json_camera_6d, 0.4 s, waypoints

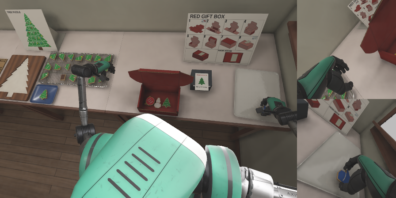R 633 55 886, 16 37 92, 30 -90 31, 43, tips 16 17 125, 23 71 125, 6 79 126, -10 42 56, -22 42 51. L -224 -139 941, 13 37 92, -46 84 -28, 36, tips 15 -22 124, 21 -72 126, 4 -72 125, -12 -73 121, -27 -75 109. Base. Camera 1764, -12 -37 -92
{"right": {"position": [0.633, 0.055, 0.886], "rotation": [-0.941, -0.224, 0.252, 0.298, -0.902, 0.312], "gripper": 0.043, "thumb": [0.016, 0.017, 0.125], "index": [0.023, 0.071, 0.125], "middle": [0.006, 0.079, 0.126], "ring": [-0.010, 0.042, 0.056], "little": [-0.022, 0.042, 0.051]}, "left": {"position": [-0.224, -0.139, 0.941], "rotation": [0.878, 0.391, -0.277, -0.462, 0.843, -0.276], "gripper": 0.036, "thumb": [0.015, -0.022, 0.124], "index": [0.021, -0.072, 0.126], "middle": [0.004, -0.072, 0.125], "ring": [-0.012, -0.073, 0.121], "little": [-0.027, -0.075, 0.109]}, "base": [0.000, 0.000, 0.000]}

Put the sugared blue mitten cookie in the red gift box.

{"right": {"position": [0.576, 0.031, 0.864], "rotation": [-0.942, -0.224, 0.251, 0.298, -0.902, 0.313], "gripper": 0.029, "thumb": [0.015, 0.027, 0.124], "index": [0.023, 0.071, 0.125], "middle": [0.007, 0.069, 0.124], "ring": [-0.010, 0.042, 0.057], "little": [-0.021, 0.042, 0.051]}, "left": {"position": [-0.225, -0.139, 0.941], "rotation": [0.878, 0.391, -0.277, -0.462, 0.843, -0.275], "gripper": 0.036, "thumb": [0.015, -0.021, 0.124], "index": [0.021, -0.072, 0.126], "middle": [0.004, -0.072, 0.125], "ring": [-0.012, -0.072, 0.121], "little": [-0.028, -0.074, 0.109]}, "base": [0.000, 0.000, 0.000]}
